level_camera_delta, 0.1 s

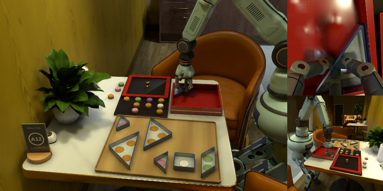R 191 760 1345, 0 100 0, -60 0 80, 0, tips 0 -9 146, 5 4 145, -5 4 145. Base. Camera 1538, -1 50 86, 100 2 0

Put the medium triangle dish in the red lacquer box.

R500502501500499500500t500506497i492496495m508496495 B500500500
